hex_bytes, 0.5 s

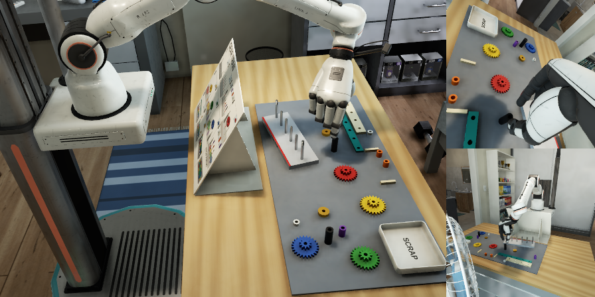R 273 748 997, 0 100 0, -40 0 -92, 16, tips 21 40 176, 21 93 178, 9 62 105, -14 58 94, -31 55 84. Base. Camera 842, -5 63 78, 100 7 0

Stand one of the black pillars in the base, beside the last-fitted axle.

7FA7EB956800800800E31800800800800800800800800800800800800800800800800800800
